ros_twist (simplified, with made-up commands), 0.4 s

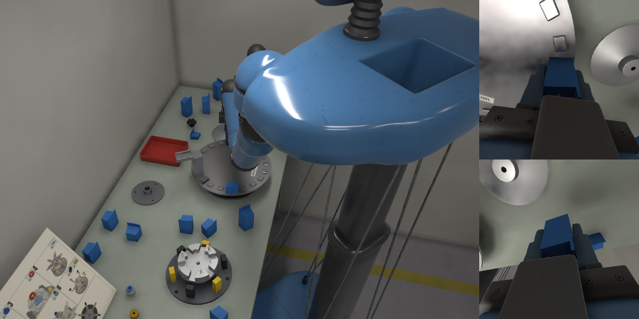R 661 -200 145, 0 0 -100, 64 -77 0, 39. L 551 -6 107, 0 0 -100, 84 -54 0, 39. Base. Camera -512 697 1159, 60 -42 -68, -56 -83 2

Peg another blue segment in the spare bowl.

right_twist: {linear: {x: 0.000, y: 0.000, z: 0.000}, angular: {x: 0.00, y: 0.00, z: 0.00}}
right_gripper: {position: 0.029}
left_twist: {linear: {x: 0.001, y: 0.000, z: 0.047}, angular: {x: 0.00, y: -0.01, z: 0.00}}
left_gripper: {position: 0.058}
cmd_vel: {linear: {x: 0.000, y: 0.000}, angular: {z: 0.000}}
